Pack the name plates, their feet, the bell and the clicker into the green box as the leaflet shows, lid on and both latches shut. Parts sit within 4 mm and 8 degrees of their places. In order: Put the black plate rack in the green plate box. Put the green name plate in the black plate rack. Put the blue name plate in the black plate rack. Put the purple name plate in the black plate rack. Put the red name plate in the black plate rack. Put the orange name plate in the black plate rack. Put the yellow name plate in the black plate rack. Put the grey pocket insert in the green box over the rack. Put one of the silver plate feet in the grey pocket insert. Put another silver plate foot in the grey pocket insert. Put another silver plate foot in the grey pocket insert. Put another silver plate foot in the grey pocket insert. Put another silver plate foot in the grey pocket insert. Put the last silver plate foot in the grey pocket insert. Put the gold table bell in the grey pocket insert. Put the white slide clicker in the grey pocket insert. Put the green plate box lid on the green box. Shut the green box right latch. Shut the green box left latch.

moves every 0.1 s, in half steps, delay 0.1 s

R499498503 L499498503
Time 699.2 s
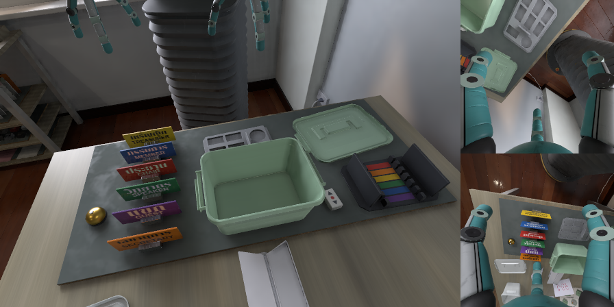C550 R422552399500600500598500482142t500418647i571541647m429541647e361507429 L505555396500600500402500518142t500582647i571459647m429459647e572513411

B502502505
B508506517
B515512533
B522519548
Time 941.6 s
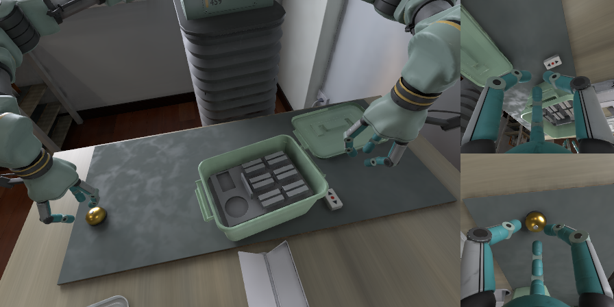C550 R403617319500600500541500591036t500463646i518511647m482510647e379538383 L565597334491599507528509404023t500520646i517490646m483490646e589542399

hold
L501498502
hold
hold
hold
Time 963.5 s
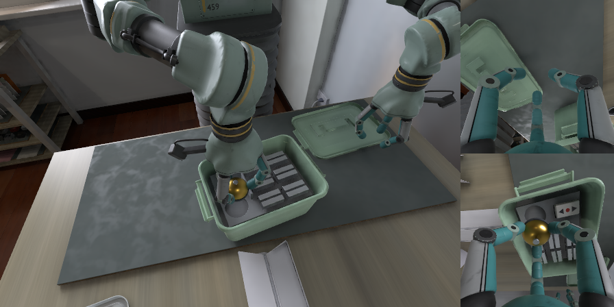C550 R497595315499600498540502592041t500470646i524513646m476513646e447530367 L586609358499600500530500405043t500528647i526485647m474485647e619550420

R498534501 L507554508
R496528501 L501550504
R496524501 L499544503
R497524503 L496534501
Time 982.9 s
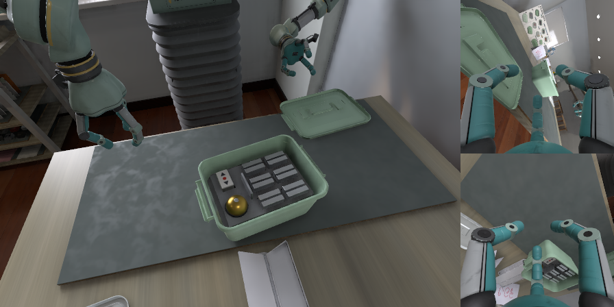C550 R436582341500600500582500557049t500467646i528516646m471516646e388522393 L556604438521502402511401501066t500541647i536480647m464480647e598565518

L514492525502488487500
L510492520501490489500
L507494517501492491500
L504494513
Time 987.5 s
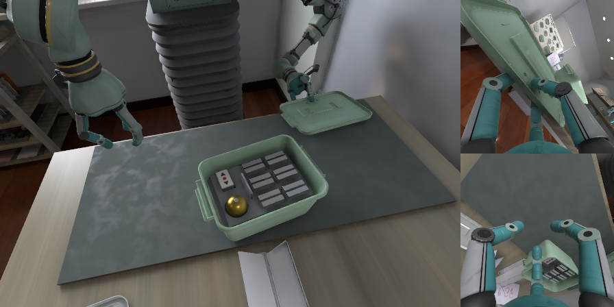C550 R436582341500600500582500557049t500467646i528516646m471516646e388522393 L565632428530499405500400501020t500497643i520484648m480485648e590584512

L498490501
L498484501
L500480500i500506499m500505499
L500474500i500509498m501507497
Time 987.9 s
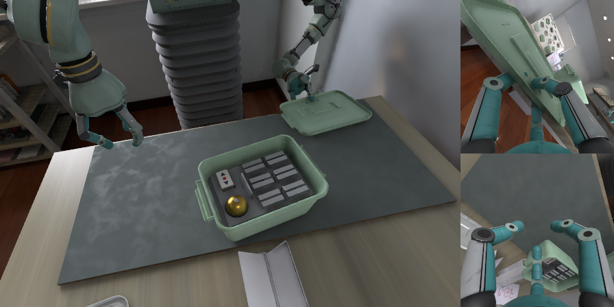C550 R436583341500600500582500557049t500467646i528516646m471516646e388522393 L565632428530500405500400500018t500498642i520485647m480486647e590583512

L499468498i500513497m501510497
L499462496i499518496m501517496
L500456494i496519495m503519495
L500454494i494521495m506521495
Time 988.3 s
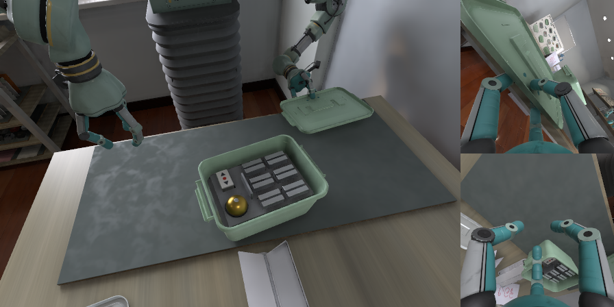C550 R436583341500600500582500557049t500467646i528516646m471516646e388522393 L565628428530500405499400500022t500495641i520483647m480483647e592581512

L501452496
L501456496
L501460496
L501470497
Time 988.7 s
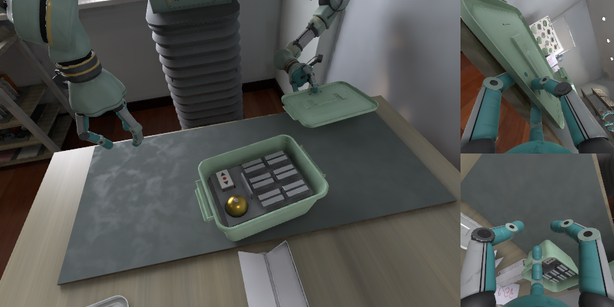C550 R436583341500600500582500557049t500467646i528516646m471516646e388522393 L566621427530500405500400500019t500497642i520485647m480485647e594577512

hold
hold
hold
hold
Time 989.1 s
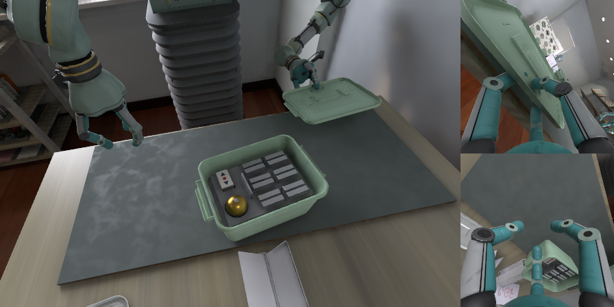C550 R436583341500600500582500557049t500467646i528516646m471516646e388522393 L566618426530500405500400500019t500497642i520485647m480485647e595574512

L499492498497500503500
L500488494496500508500
L500480487495500516500
L501474483494500523500
L502468480492500528500
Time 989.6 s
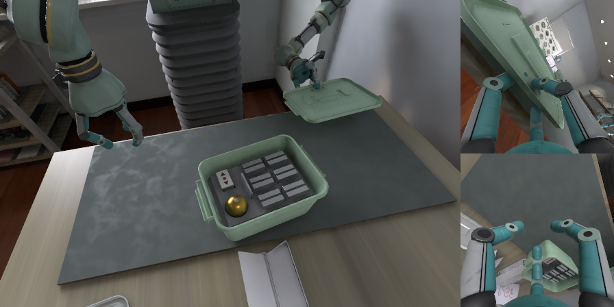C550 R436583341500600500582500557049t500467646i528516646m471516646e388522393 L566617425530500405503400501019t500497642i520485647m480485647e595574512

L502466479490500530500
L503466476489500533500
L502464474489500533500
L502464474489500533500
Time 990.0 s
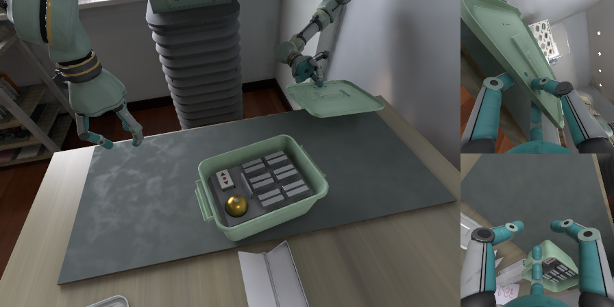C550 R436583341500600500582500557049t500467646i528516646m471516646e388522393 L567612422531500405519402506019t500498642i520485647m480485647e596572511

L502464474491500532500e508486485
L502464474491500532500
L502464474491500532500
L502464474489500533500
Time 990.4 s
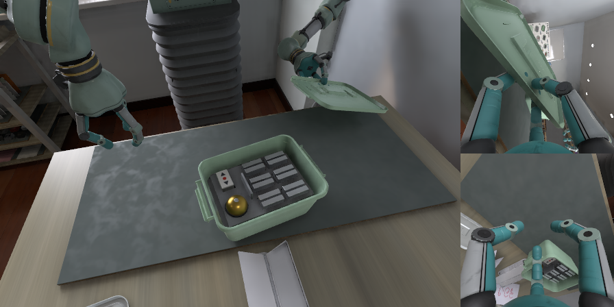C550 R436583341500600500582500557049t500467646i528516646m471516646e388522393 L568607417531500405536407511018t500498642i520485647m480485647e597570510

L502464474489500533500
L502464474489500533500
L504464472491500532500
L502468474491500532500
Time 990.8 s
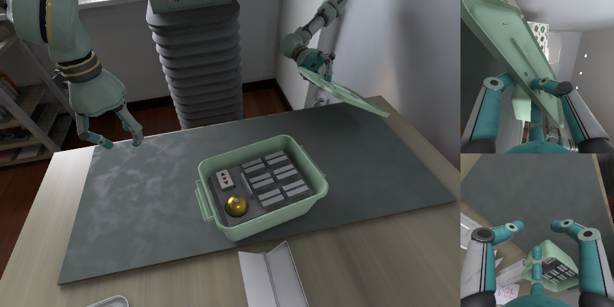C550 R436582341500600500582500557049t500467646i528516646m471516646e388522393 L569602413531501405552416516019t500497642i520485647m480485647e598568509

L504472478489500531500
L501476483489498531500
L502478485489498533500
L500480485489498533500
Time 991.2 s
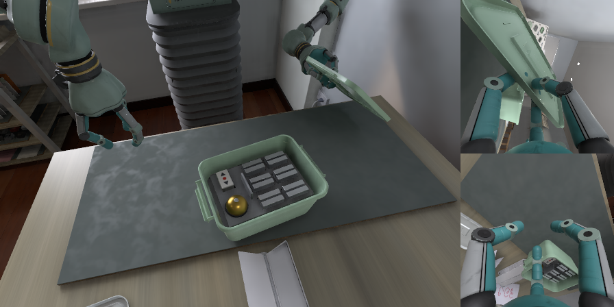C550 R436583341500600500582500557049t500467646i528516646m471516646e388522393 L570598409531500405566428521018t500498642i520486647m480485647e598567508

L500482485489500533500
L500484485489500533500
L500484485489500533500
L500484485489500533500
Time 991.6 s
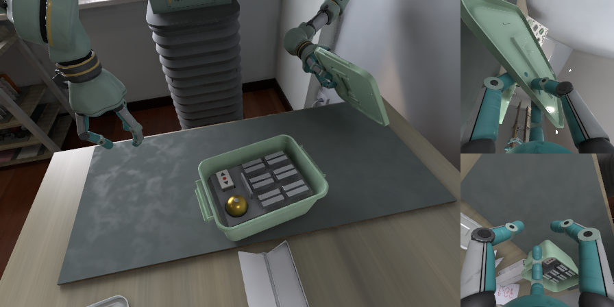C550 R436583341500600500582500557049t500467646i528516646m471516646e388522393 L570595406531500405577442525019t500497642i520485647m480485647e598568507

L500482485489498531500
L500482485489500531500
L500482485489498533500
L500484485489500533500
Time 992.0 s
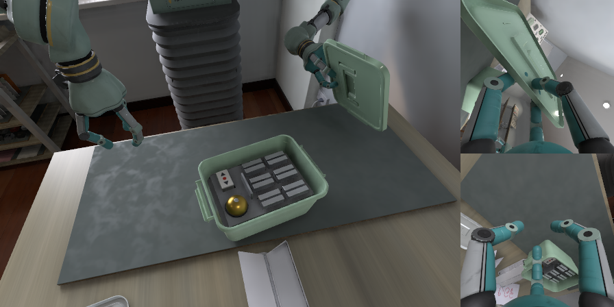C550 R436583341500600500582500557049t500467646i528516646m471516646e388522393 L570593404532500405586458529018t500498642i520486647m480485647e598568507

L500484485489500533500e498504488
L500484485489500533500
L500484485489500533500
L498484486491498532500
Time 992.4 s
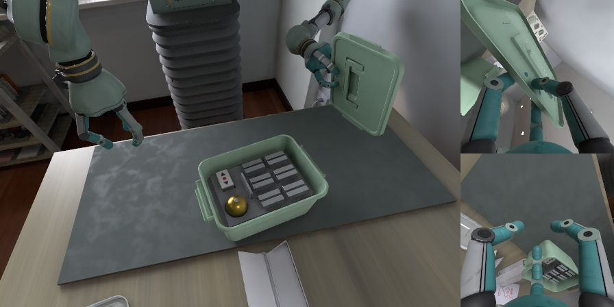C550 R436583341500600500582500557049t500467646i528516646m471516646e388522393 L571591401532500405592476531018t500498642i520485647m480485647e598569506

L497486484490498530500
L498484486489498531500
L496486487488500529500
L498488492490500522500
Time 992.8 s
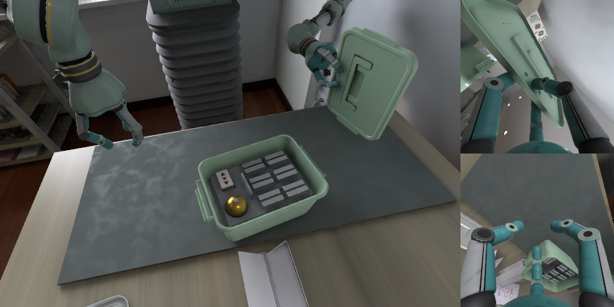C550 R436582341500600500582500557049t500467646i528516646m471516646e388522393 L571589398533501405594494533018t500498642i520486647m480485647e597570504

hold
hold
hold
L498496501500500500500
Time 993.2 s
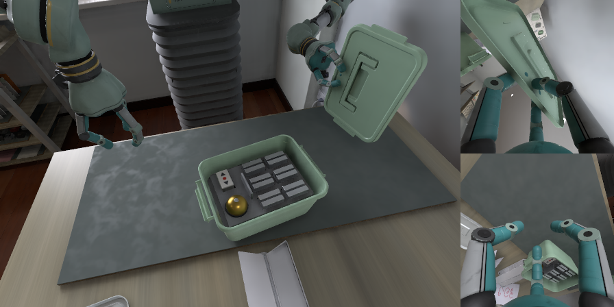C550 R436582341500600500582500557049t500467646i528516646m471516646e388522393 L571588397533500405594505533018t500498642i520486647m480485647e597571504

hold
hold
hold
L497492497497500509500
L496488493491500519500
